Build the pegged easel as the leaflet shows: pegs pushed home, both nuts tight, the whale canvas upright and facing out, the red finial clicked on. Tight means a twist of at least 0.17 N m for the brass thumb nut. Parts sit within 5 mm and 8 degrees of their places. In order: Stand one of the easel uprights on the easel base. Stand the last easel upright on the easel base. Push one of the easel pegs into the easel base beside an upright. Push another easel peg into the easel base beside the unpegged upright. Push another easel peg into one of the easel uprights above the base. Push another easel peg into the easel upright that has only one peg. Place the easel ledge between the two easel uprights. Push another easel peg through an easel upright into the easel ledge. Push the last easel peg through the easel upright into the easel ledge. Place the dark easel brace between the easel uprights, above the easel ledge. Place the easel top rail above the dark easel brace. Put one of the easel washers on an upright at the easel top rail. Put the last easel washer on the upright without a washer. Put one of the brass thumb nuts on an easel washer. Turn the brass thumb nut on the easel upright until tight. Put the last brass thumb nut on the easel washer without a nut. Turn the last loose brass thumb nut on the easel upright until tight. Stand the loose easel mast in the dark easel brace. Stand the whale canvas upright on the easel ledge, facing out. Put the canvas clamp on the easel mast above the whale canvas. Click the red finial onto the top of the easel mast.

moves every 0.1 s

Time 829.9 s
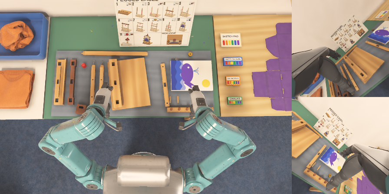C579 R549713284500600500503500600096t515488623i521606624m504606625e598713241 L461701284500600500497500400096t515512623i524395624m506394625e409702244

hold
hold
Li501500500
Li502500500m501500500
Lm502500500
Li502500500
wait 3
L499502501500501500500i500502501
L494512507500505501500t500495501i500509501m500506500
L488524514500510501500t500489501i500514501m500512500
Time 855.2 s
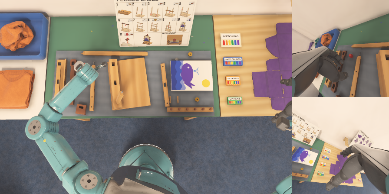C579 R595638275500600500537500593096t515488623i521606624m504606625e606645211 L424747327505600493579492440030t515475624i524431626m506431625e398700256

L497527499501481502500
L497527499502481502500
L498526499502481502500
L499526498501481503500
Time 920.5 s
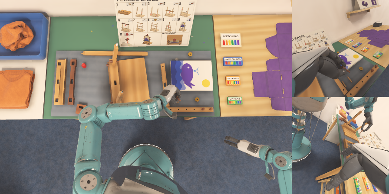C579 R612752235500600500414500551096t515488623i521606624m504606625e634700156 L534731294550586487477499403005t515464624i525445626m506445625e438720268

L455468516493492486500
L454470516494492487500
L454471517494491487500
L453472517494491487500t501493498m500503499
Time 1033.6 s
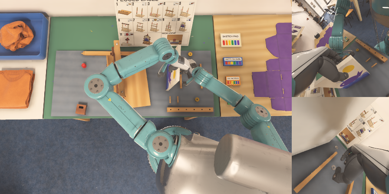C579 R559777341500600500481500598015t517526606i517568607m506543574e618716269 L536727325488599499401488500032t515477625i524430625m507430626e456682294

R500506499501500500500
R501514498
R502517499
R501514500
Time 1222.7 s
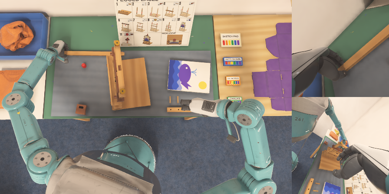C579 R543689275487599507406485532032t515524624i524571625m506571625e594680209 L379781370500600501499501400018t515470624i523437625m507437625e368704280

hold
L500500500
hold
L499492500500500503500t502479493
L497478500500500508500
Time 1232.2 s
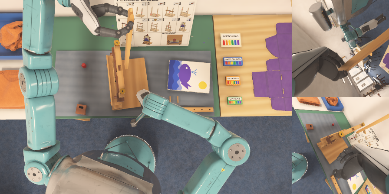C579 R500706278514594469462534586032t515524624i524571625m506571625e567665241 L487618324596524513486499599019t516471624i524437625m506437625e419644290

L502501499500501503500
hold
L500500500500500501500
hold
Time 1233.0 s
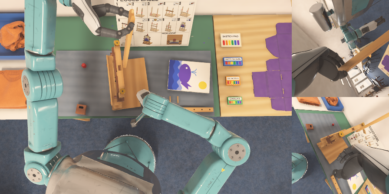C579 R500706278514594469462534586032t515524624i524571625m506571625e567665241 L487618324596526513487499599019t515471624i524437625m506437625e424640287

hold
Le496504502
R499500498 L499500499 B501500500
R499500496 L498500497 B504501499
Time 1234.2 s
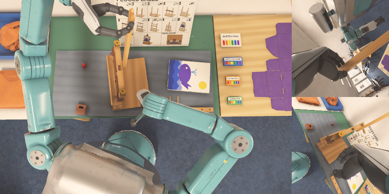C579 R500706279514594469462534586032t515524624i524571625m506571625e570664247 L487618325596526513487499599019t515471624i524437625m506437625e409652306

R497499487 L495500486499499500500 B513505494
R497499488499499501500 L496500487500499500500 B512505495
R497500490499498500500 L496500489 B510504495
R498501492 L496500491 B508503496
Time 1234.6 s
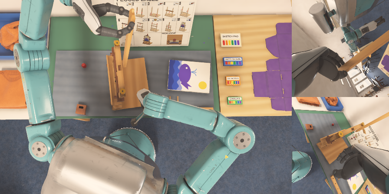C579 R500706279514594468462534586032t515524624i524571625m506571625e572664250 L487618325596526513487499599019t515471624i524437625m506437625e405655313

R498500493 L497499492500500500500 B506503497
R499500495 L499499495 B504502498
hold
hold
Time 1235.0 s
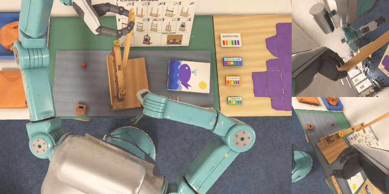C579 R500706279514594468462535586032t515524624i524571625m506571625e572664251 L487618325596526513487499599019t515471624i524437625m506437625e405656316

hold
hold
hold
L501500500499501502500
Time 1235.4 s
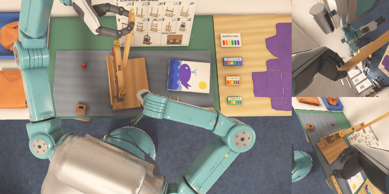C579 R500706278514594468462535586032t515524624i524571625m506571625e572664251 L487618325596526512487499599019t515471624i524437625m506437625e405655315

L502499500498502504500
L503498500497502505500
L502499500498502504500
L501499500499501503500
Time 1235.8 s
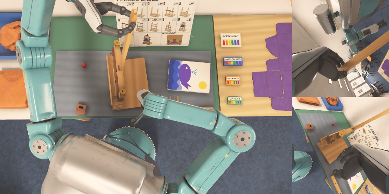C579 R500706278514594468462535586032t515524624i524571625m506571625e572664251 L488618324594532509490501600019t515471624i524437625m506437625e408653315

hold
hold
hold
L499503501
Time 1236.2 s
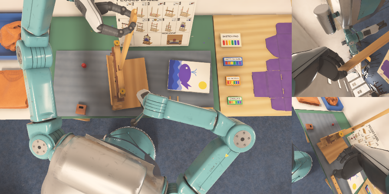C579 R500706278514594468462535586032t515524624i524571625m506571625e572664251 L488618324594533509490502600019t515471624i524437625m506437625e409652314

L498505502
L497506502
L498505502
L499503501
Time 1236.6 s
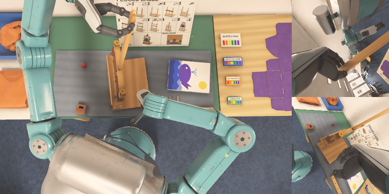C579 R500706278514594468462535586032t515524624i524571625m506571625e572664251 L487620325594533509490502600019t515471624i524437625m506437625e408654315

hold
L499503500
L498506500
L498507500
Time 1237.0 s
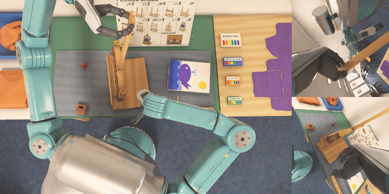C579 R500706278514594468462535586032t515524624i524571625m506571625e572664251 L487622325594533509490501600019t515471624i524437625m506437625e407655316

L498507500
L499507499
L499507499
L499505500
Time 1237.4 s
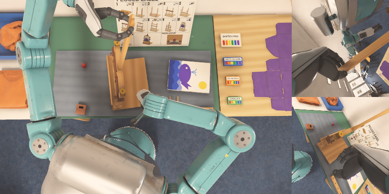C579 R500706278514594468462535586032t515524624i524571625m506571625e572664251 L486625325594533509490502600019t515471624i524437625m506437625e405658316

hold
hold
hold
hold
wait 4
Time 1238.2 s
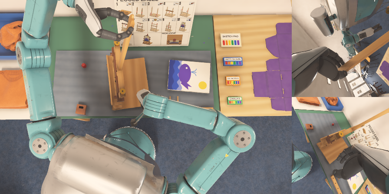C579 R500706278514594468462535586032t515524624i524571625m506571625e572664251 L486625325594533509490502600019t515471624i524437625m506437625e405658316

L497513499
L494527499e479521501
L492536499
L491537499500500500500
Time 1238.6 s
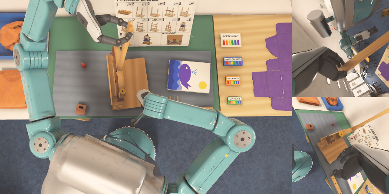C579 R500706278514594468462535586032t515524624i524571625m506571625e572664251 L484634325594533509490502599019t515471624i524437625m506437625e398665317

L492537498
L492537498
L492537498e479522495
L492536498501500501500
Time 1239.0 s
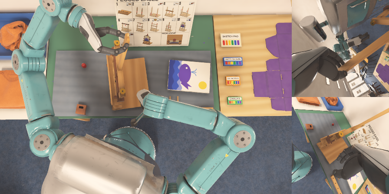C579 R500706278514594468462535586032t515524624i524571625m506571625e572664251 L481650324594533509490501599019t515471624i524437625m506437625e390676316

L492537498
L492537498
L492537499
L492537498e482517490
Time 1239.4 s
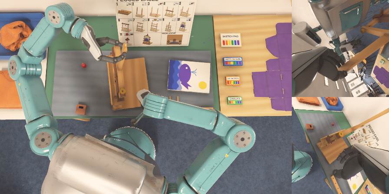C579 R500706278514594468462535586032t515524624i524571625m506571625e572664251 L477665323594533510489500599019t515471624i524437625m506437625e382685313

L492536498e481513489
L493535498
L494530499
L495525499
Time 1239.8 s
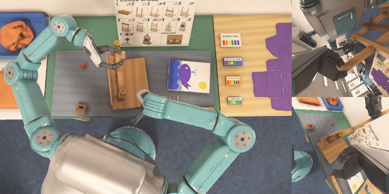C579 R500706278514594468462535586032t515524624i524571625m506571625e572664251 L474680323594533510490500599019t515471624i524437625m506437625e375690309

L495521499
L495521500
L495520500
L496519499
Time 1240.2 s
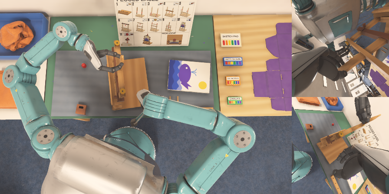C579 R500706278514594468462535586032t515524624i524571625m506571625e572664251 L472689323594533510490500599019t515471624i524437625m506437625e372694306

L497512499
hold
L500501500500499501500
hold
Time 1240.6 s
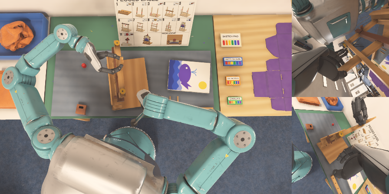C579 R500706278514594468462535586032t515524624i524571625m506571625e572664251 L472691322594533510489500599019t514471624i523437625m506437625e371695305

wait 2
Lt501490498i499505499m500504499
Lt500499500i500500501m500501500
Lt500501500i500499500m500499500
Lt500501500i500498500m500498500
L500501500t500501499i500498499m500498499
Lt500502500i500497500m500497500
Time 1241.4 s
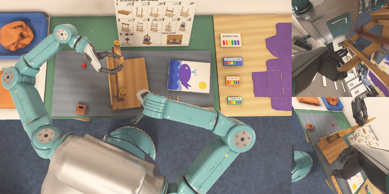C579 R500706278514594468462535586032t515524624i524571625m506571625e572664251 L472691322594534511489500599023t514473624i523435625m506435625e371695305

Lt501506500i500493500m500493500
hold
Lt501504500m500495500
hold
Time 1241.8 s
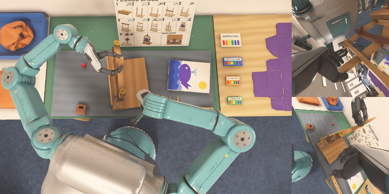C579 R500706278514594468462535586032t515524624i524571625m506571625e572664251 L472692322593534511489500599035t515479624i523429625m506428625e371695305

hold
hold
L494498500t501497500i500501500m500501500
L484494498500499501500t501492499i500503499m500503499e488491493
L479488498499496504500t501497500i500501500m500501500e483486490
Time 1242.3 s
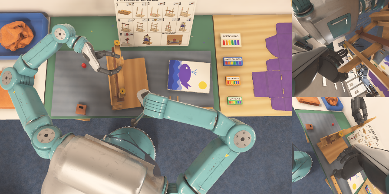C579 R500706278514594468462535586032t515524624i524571625m506571625e572664251 L469691322593534511488500599032t515476624i523429625m506429625e369693304

L482483498498491508500t500501500m500501500e483482490
L488480500497488512500
L493477502497487513500
L496475504497487513500t500501500
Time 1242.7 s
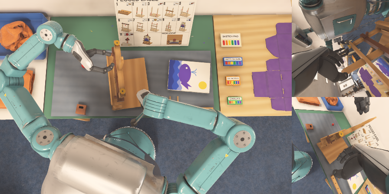C579 R500706278514594468462535586032t515524624i524571625m506571625e572664251 L463683323584548523473501596032t515477624i523429625m506430625e364686301

L497474505497486512500
L499472505496486512500
L500471506496486512500
L501470506496486512500
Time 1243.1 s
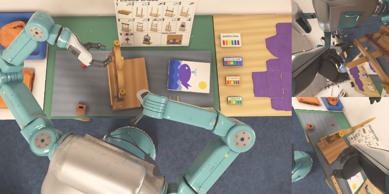C579 R500706278514594468462535586032t515524624i524571625m506571625e572664251 L461673325571562534457499590033t515477624i523429625m506430625e368679305

L501471506496486511500
L501478504498489508500e512478506
L501489502499494504500e505489502
Le501495500
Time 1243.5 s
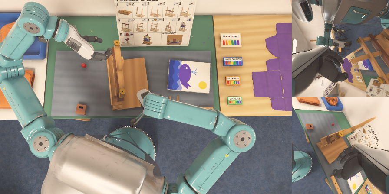C579 R500706278514594468462535586032t515524624i524571625m506571625e572664251 L461663327554572543442496581033t515477624i523429625m506430625e374671308

hold
hold
L500500499
R500494499e499502501 L500494499e509507506
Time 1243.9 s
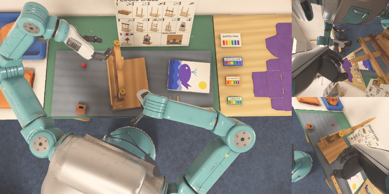C579 R500706278514594468462535586032t515524624i524571625m506571625e572664251 L461663327554572543442496581033t515477624i523429625m506430625e374670308

R500485499e497501502 L500486499e518508510
R500478500e495496501 L500479499500500500500e522502510
R500475500e495492500 L500475500e522495507
R500476500e495490500 L500476500e521492506
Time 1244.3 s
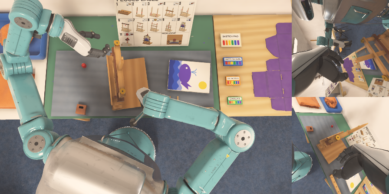C579 R500696278514594468462534586032t515524624i524571625m506571625e570662251 L461654327555572543442496581033t515477624i523429625m506430625e382671312

R500481500e495493500 L500481501e519494505
R500488501e496498500 L501489502e516498503
R500496501e497503501 Le512502502
Re499505501
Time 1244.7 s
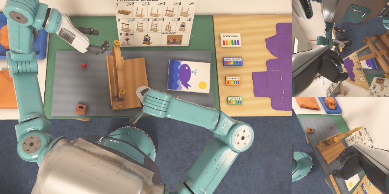C579 R500692278514594468462535586032t515524624i524571625m506571625e569661251 L461650327555572543442496581033t515477624i523429625m506430625e388670313

hold
hold
hold
hold
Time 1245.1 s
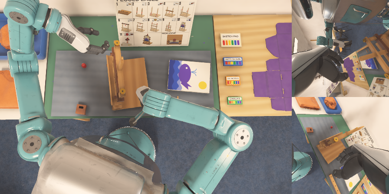C579 R500692278514594468462535586032t515524624i524571625m506571625e569662252 L461650327554572543442496581033t515477624i523429625m506430625e389671313

B501496500
B503489499
B505481498
B508472496
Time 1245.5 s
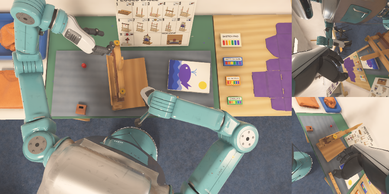C579 R506692277514594468463535586032t515524624i524571625m506571625e573662251 L467650326555572543442496581033t515477624i523429625m506430625e393670313

B510464496
B512457495
B514451495
B516446494
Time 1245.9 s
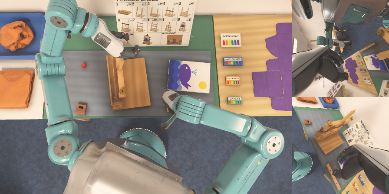C579 R527692274514594468464535587032t515524624i524571625m506571625e592662246 L489650323555572542443496582033t515477624i523429625m506430625e414670311

B517442493
B517438493
B518435493
B518433492
